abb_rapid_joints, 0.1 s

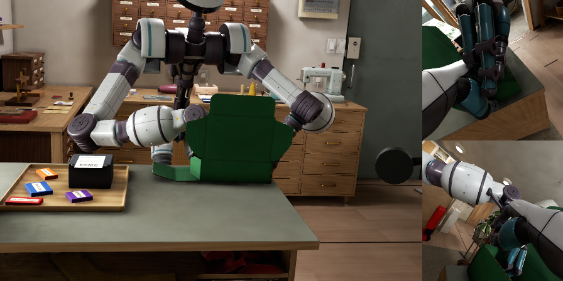R joints 65 34 -54 116 28 -26 23, 692 113 953, 44 56 -70, 43 55 71, 0, tips 24 69 147, 29 108 159, 7 58 151. L joints 80 33 -46 86 87 -86 -56, 749 106 884, 0 1 -100, 11 99 1, 8, tips 21 -47 151, 30 -74 154, 6 -76 153. Torso joints 435. Base. Camera 2173 -510 1361, -93 27 -24, 27 96 6
T_ROB_R: MoveAbsJ [64.7,34.2,-54.0,116.3,28.3,-26.1,22.6], vmax, fine, tool0;
T_ROB_R: g_MoveTo 0.0;
T_ROB_R: Set_thumb [24.4,68.7,147.0];
T_ROB_R: Set_index [29.5,107.8,158.7];
T_ROB_R: Set_middle [6.5,58.3,151.0];
T_ROB_L: MoveAbsJ [80.1,32.7,-46.2,86.2,87.4,-86.3,-56.4], vmax, fine, tool0;
T_ROB_L: g_MoveTo 7.7;
T_ROB_L: Set_thumb [21.1,-46.7,150.9];
T_ROB_L: Set_index [29.7,-73.6,153.6];
T_ROB_L: Set_middle [5.7,-75.9,153.3];
Set_torso [434.9];
Set_base [0.0,0.0,0.0];

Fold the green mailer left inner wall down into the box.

T_ROB_R: MoveAbsJ [64.1,34.2,-54.3,115.6,28.1,-25.4,22.3], vmax, fine, tool0;
T_ROB_R: g_MoveTo 18.8;
T_ROB_R: Set_thumb [21.7,51.9,153.4];
T_ROB_R: Set_index [30.2,122.8,154.4];
T_ROB_R: Set_middle [5.9,64.2,154.4];
T_ROB_L: MoveAbsJ [80.2,32.7,-46.2,86.2,87.5,-86.3,-56.4], vmax, fine, tool0;
T_ROB_L: g_MoveTo 0.0;
T_ROB_L: Set_thumb [25.4,-70.8,140.8];
T_ROB_L: Set_index [29.0,-52.7,144.2];
T_ROB_L: Set_middle [6.2,-64.9,147.9];
Set_base [0.1,0.0,0.0];
